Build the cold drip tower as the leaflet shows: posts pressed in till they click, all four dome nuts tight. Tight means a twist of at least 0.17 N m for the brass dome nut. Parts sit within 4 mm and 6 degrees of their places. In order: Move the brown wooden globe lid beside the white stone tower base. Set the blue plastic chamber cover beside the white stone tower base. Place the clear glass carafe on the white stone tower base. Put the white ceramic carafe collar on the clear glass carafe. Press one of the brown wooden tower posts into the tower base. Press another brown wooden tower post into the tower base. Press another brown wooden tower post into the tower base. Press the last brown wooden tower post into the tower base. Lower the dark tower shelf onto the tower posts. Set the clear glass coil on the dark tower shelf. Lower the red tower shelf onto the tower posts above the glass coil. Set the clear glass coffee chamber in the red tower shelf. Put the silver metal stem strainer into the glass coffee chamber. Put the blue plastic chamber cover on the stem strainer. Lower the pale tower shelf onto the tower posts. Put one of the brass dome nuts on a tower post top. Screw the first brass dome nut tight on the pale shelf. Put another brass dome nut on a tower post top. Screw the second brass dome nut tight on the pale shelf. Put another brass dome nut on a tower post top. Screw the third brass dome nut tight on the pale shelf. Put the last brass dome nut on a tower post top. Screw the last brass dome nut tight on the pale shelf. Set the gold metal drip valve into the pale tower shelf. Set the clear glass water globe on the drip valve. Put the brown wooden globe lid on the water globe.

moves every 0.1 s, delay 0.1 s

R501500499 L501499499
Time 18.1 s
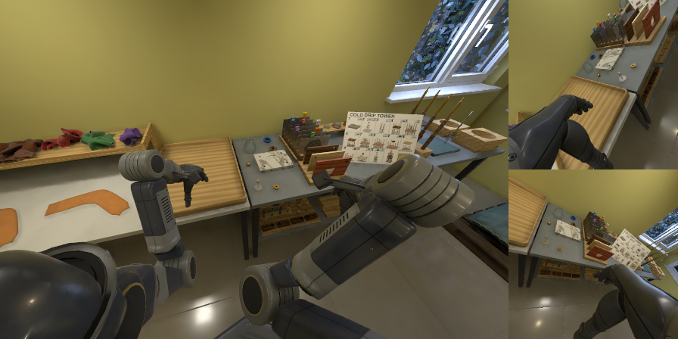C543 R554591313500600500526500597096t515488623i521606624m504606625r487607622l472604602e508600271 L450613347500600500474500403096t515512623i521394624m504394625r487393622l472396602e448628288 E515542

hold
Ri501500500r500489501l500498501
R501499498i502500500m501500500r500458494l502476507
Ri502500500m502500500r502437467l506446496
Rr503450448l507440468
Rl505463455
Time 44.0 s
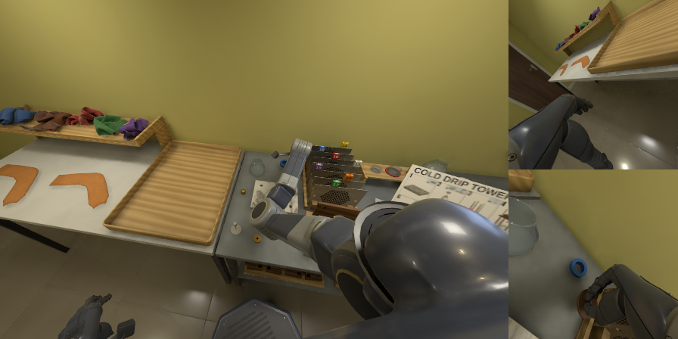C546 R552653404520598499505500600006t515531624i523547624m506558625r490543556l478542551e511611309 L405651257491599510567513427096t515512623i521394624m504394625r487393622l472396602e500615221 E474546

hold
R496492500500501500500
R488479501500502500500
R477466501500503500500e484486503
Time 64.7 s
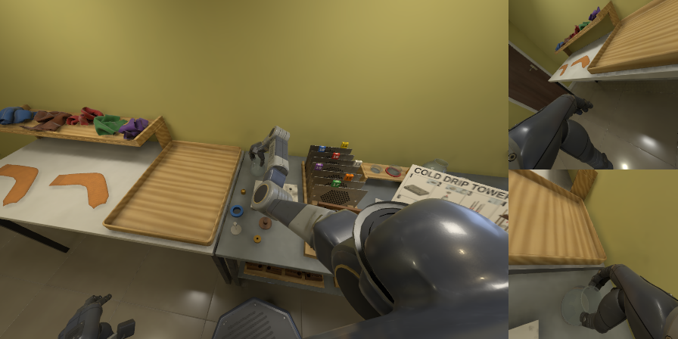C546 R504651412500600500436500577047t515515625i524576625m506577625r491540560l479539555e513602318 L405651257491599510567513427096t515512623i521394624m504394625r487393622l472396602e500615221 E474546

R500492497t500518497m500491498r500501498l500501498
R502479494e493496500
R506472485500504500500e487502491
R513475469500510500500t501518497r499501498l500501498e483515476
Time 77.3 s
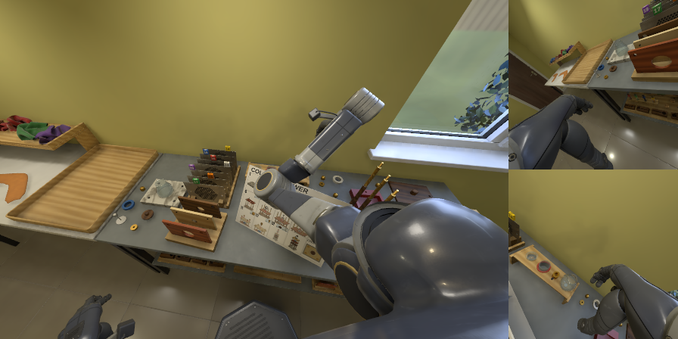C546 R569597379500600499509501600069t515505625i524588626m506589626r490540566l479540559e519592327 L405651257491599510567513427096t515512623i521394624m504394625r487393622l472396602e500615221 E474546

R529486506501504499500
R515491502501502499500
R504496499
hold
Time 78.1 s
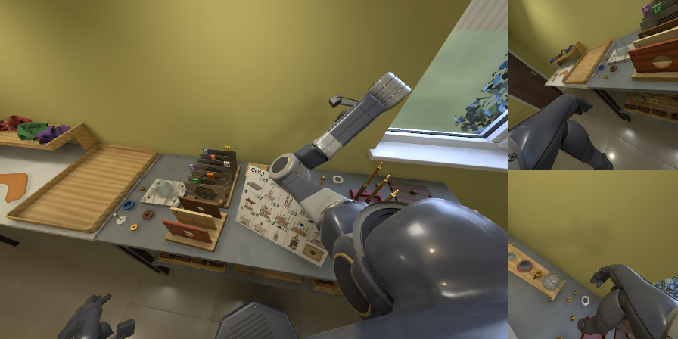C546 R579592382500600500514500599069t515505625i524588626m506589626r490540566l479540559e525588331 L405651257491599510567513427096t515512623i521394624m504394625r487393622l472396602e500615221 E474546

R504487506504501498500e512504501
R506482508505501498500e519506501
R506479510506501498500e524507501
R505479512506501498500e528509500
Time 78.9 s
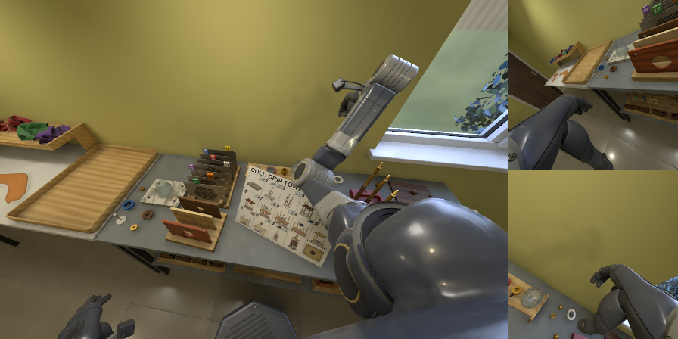C546 R583579392506599512517487598069t515505625i524588626m506589626r490540566l479540559e548594330 L405651257491599510567513427096t515512623i521394624m504394625r487393622l472396602e499615221 E474546

R496506505498499501500e533509490
R496511502497500502500e529508489
R496513501496500503500e524507490
R497513499496500503500e520505491
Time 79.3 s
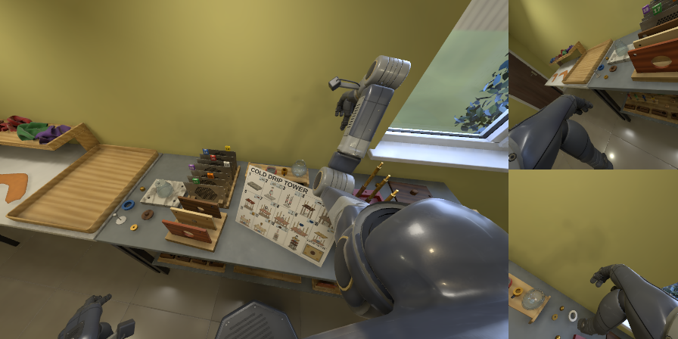C546 R581583395504600508517491598069t515505625i524588626m506589626r490540566l479540559e561598326 L405651257491599510567513427096t515512623i521394624m504394625r487393622l472396602e499615221 E474546

R498511498497500502500e514504493
R499506498498500501500e508502496
R499502498499500501500e504501498
hold
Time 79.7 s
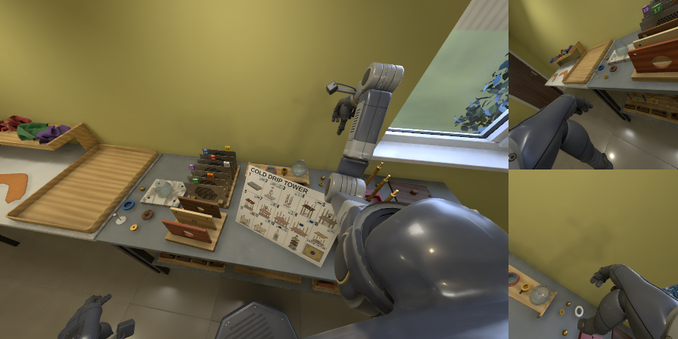C546 R580587395501600503517496599069t515505625i524588626m506589626r490540566l479540559e565598324 L405651257491599510567513427096t515512623i521394624m504394625r487393622l472396602e499615221 E474546

hold
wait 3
R500498498
hold
hold
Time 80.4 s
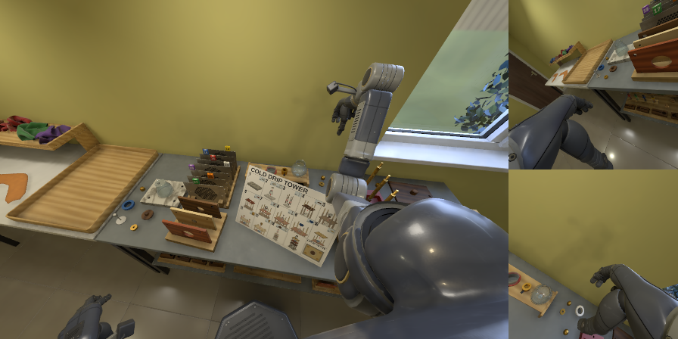C546 R581587394501600503517497599069t515505625i524588626m506589626r490540566l479540559e566598324 L405651257491599510567513427096t515512623i521394624m504394625r487393622l472396602e499615221 E474546

hold
R499498499
R498494501502499499500
R495488505504498498500e506495500
R492483508505497498500e511492500
R490479510506496498500e514488501
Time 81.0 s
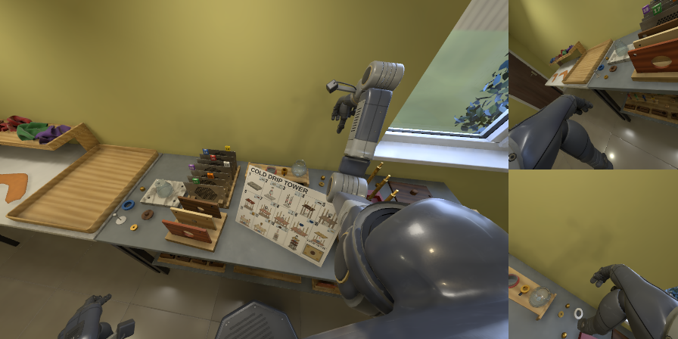C546 R579584397502600507515492599069t515505625i524588626m506589626r490540566l479540559e568596324 L405651257491599510567513427096t515512623i521394624m504394625r487393622l472396602e499615221 E474546

R488476512507496497500e516486501
R485474513507495496500e519482500
R482475513507494497500e521480499
R482477512506494497500e523478497
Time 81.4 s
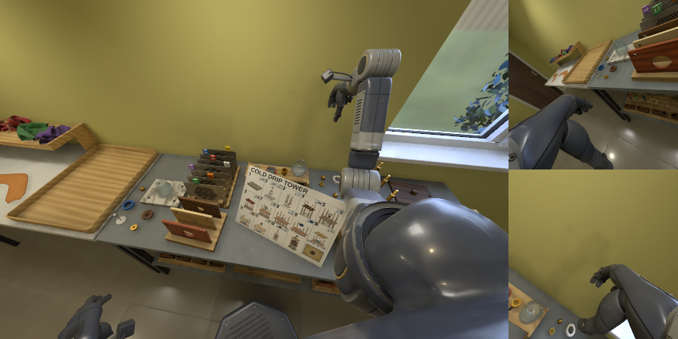C546 R574573403507598517507482598069t515505625i524588626m506589626r490540566l479540559e576589324 L405651257491599510567513427096t515512623i521394624m504394625r487393622l472396602e499615221 E474546

R483482510505495498500e525475495
R484487509503495498500e525473493
R487494507501496499500e525472491
R491500505500498500500e525471488
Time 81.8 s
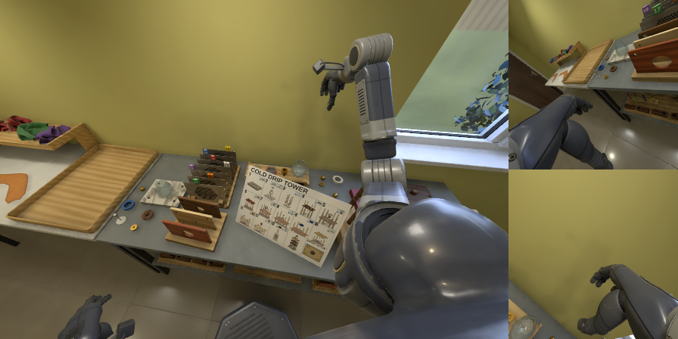C546 R566567409509597523498477597069t515505625i524588626m506589626r490540566l479540559e587576321 L405651257491599510567513427096t515512623i521394624m504394625r487393622l472396602e499615221 E474546

R497506503498500501500e524472485
R503510500497501502500e522472484
R509513498496503503500e520472483
R515515497495505503500e517473484
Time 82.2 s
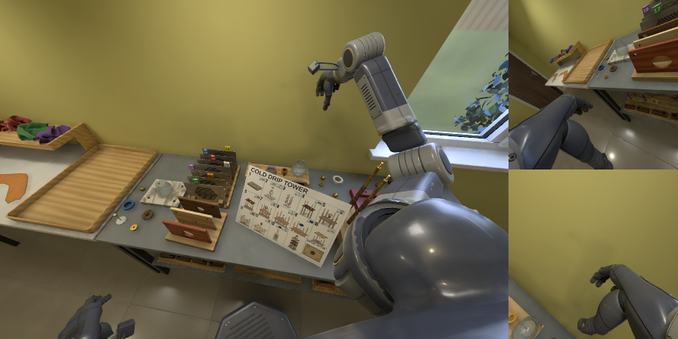C546 R566571410508598519499481598069t515505625i524588626m506589626r490540566l479540559e597563315 L405652257491599510567513427096t515512623i521394624m504394625r487393622l472396602e499615221 E474546

R518516496495507503500e514473483
R520515495496508504500e511477485
R521512494497507504500e509481486
R520509494497507503500e507483487
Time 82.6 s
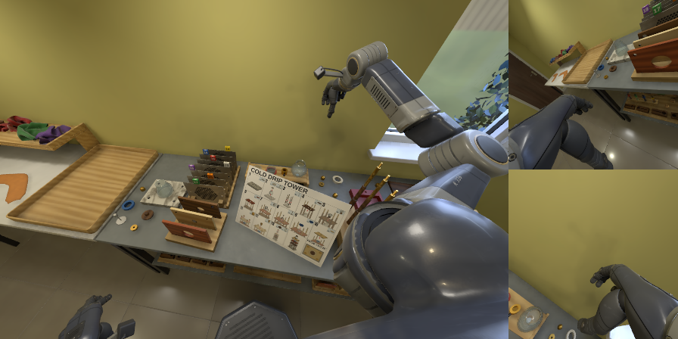C546 R574578409504599511511489599069t515505625i524588626m506589626r490540566l479540559e602552308 L405651257491599510567513427096t515512623i521394624m504394625r487393622l472396602e499615221 E474546

R517507494498506502500e505486490
R512506495499504502500e503491494
R507503496499503501500e502495495
R503500497
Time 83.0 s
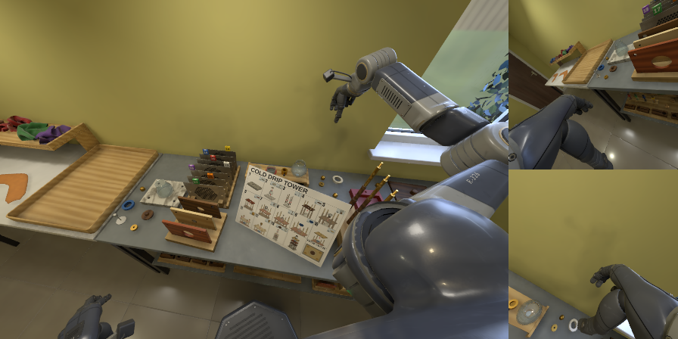C546 R581582407501600508519492598069t515505625i524588626m506589626r490540566l479540559e604548305 L405651257491599510567513427096t515512623i521394624m504394625r487393622l472396602e499615221 E474546

hold
hold
B500499500
B497497502
B492491505
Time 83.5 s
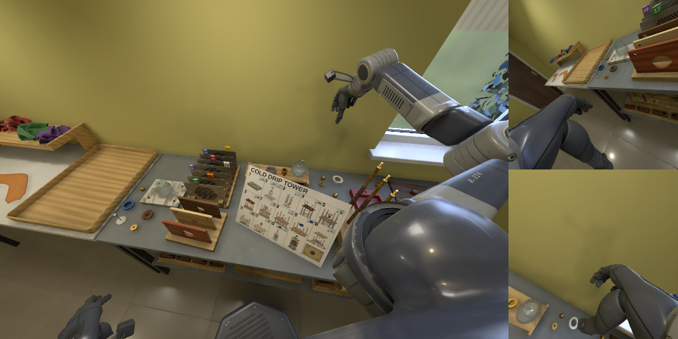C546 R582582407502600507519492598069t515505625i524588626m506589626r490540566l479540559e604548304 L405652257491599510567513427096t515512623i521394624m504394625r487393622l472396602e500615221 E474546

B486484509
B479477513
B473470516
B469464520
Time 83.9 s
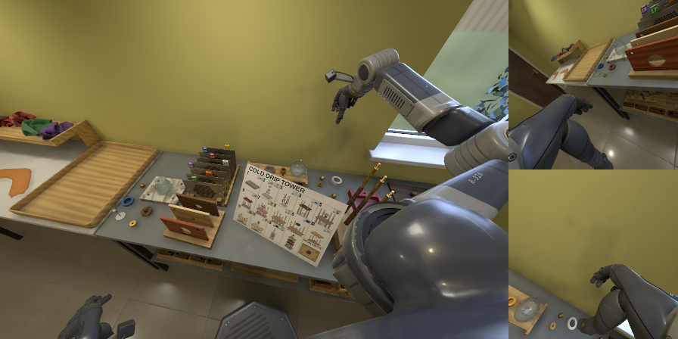C546 R582582406502600507519492598069t515505625i524588626m506589626r490540566l479540559e607548303 L405652256492599510567513427096t515512623i521394624m504394625r487393622l472396602e503615219 E474546

B465459523
B461456525
B459453526
B458450528
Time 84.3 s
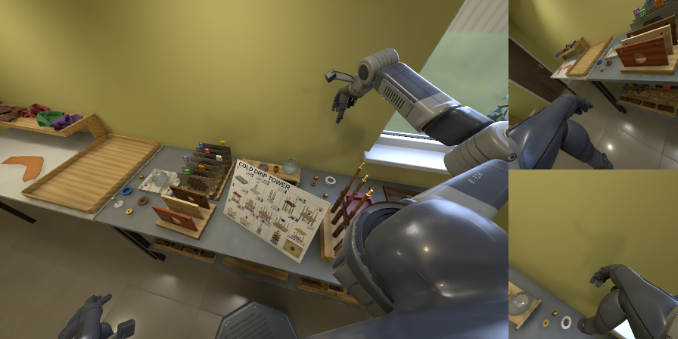C546 R582582407502600507519492598069t515505625i524588626m506589626r490540566l479540559e607548304 L405651257491599510567513427096t515512623i521394624m504394625r487393622l472396602e503615220 E474546

B457449528
B456450528
B457451527
B460453526
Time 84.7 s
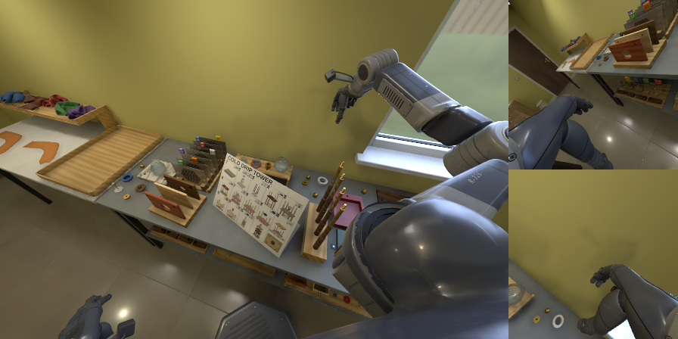C546 R582582407502600507519492598069t515505625i524588626m506589626r490540566l479540559e606548305 L405651257491599510567513427096t515512623i521394624m504394625r487393622l472396602e502615220 E474546

B463457525
B467461522
B471467519
B476473515
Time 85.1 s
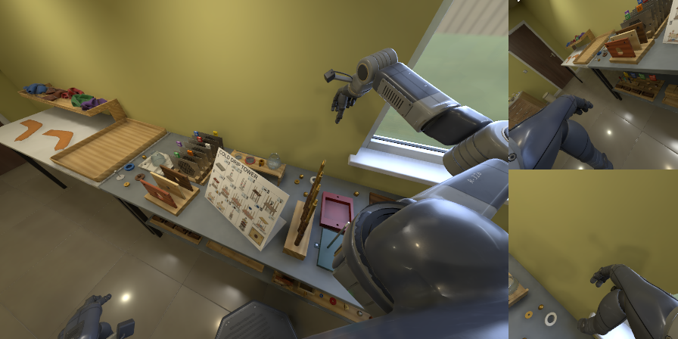C546 R581582407502600508519492598069t515505625i524588626m506589626r490540566l479540559e604548305 L404651257491599510567513427096t515512623i521394624m504394625r487393622l472396602e500615220 E474546

B481479512
B488486508
B494494504
hold
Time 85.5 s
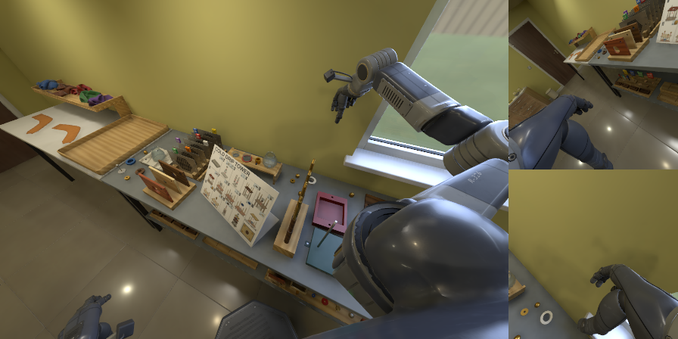C546 R581582407501600508519492598069t515505625i524588626m506589626r490540566l479540559e602548305 L404651257491599510567513427096t515512623i521394624m504394625r487393622l472396602e497615221 E474546

hold
hold
hold
hold
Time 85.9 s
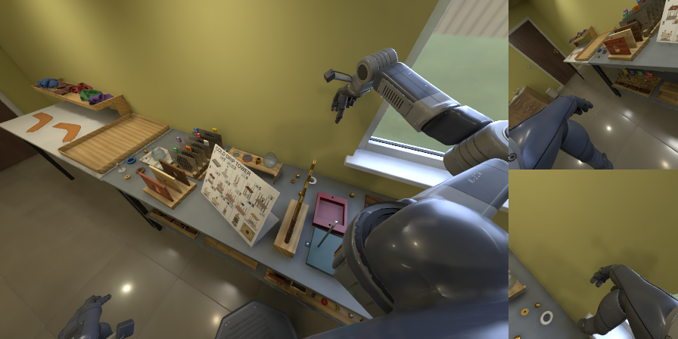C546 R582582407502600507519492598069t515505625i524588626m506589626r490540566l479540559e604548304 L405652257492599510567513427096t515512623i521394624m504394625r487393622l472396602e500615221 E474546

hold
hold
hold
hold
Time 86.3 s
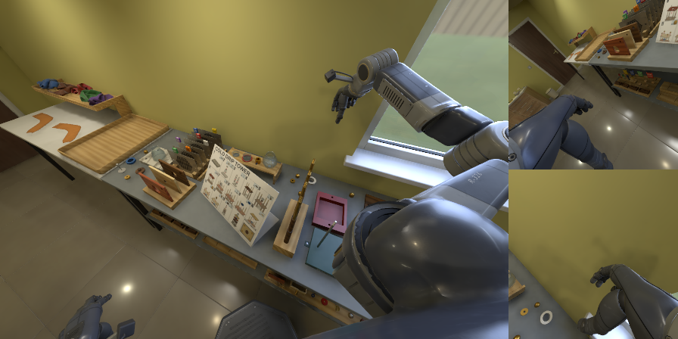C546 R582582407502600507519492598069t515505625i524588626m506589626r490540566l479540559e603548305 L404651257491599510567513427096t515512623i521394624m504394625r487393622l472396602e499615221 E474546

hold
R500502498e500504500 L500503499e501503500
R500510498e500511500 L500510499e501510500
R500517498e500518500 L500518498e501517500
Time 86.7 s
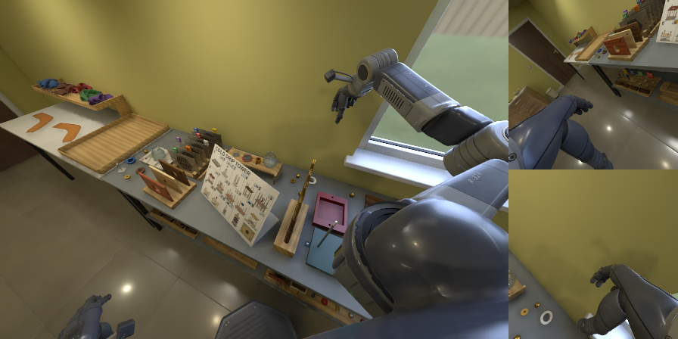C546 R582582407502600508519492598069t515505625i524588626m506589626r490540566l479540559e604549305 L405652257491599510567513427096t515512623i521394624m504394625r487393622l472396602e499616221 E474546

R500521499e500522500 L500523498e501520499
R499521499e500523501 L499523499e500521499
R499518498e500520501 L499518499e500520500
R499510498e499513500 L499511499e500515501
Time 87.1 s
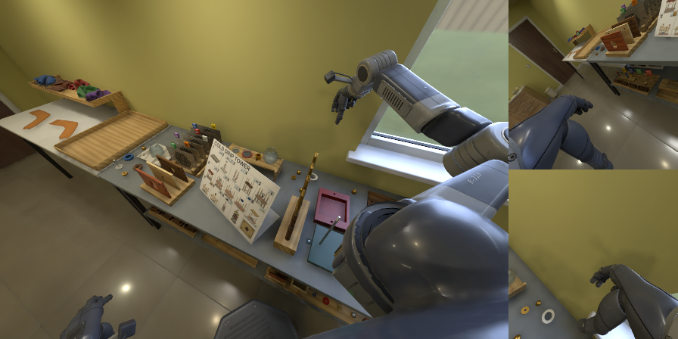C546 R582583407502600507519492598069t515505625i524588626m506589626r490540566l479540559e604550304 L405652257491599510567513427096t515512623i521394624m504394625r487393622l472396602e499616221 E474546

hold
hold
hold
hold
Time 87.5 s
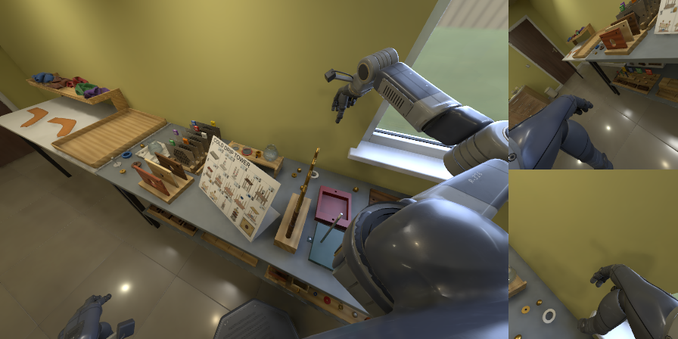C546 R582582407502600508519492598069t515505625i524588626m506589626r490540566l479540559e604548305 L404652257491599510567513427096t515512623i521394624m504394625r487393622l472396602e499615221 E474546

hold
R500514500t500498500i500503500m500503500
R500530502
R500543503t500498500e502521501
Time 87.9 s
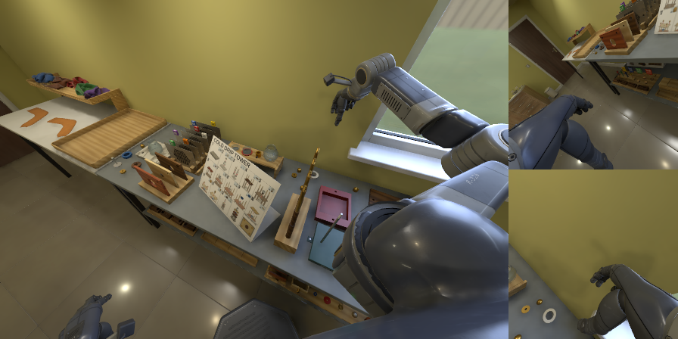C546 R582588407502600507519492598072t515503625i524591626m506591626r490540566l479540559e604552305 L405652257491599510567513427096t515512623i521394624m504394625r487393622l472396602e499615221 E474546

R501550504e501525502
R502554504e501527502
R501556504e498529502 L500500498
R500556504e496530503
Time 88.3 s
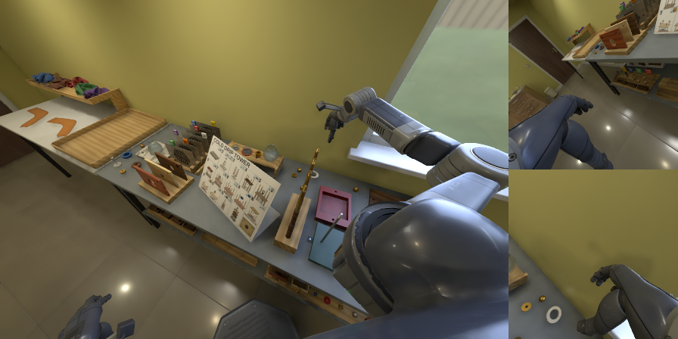C546 R583612410502600507519493598074t515503625i524591626m506591625r490540566l479540559e604563306 L405652257491599510567513427096t515512623i521394624m504394625r487393622l472396602e499615221 E474546

R500556504e494528504
R501557504e492529504
R501556504e489529506
R500555504501500500500e487529506
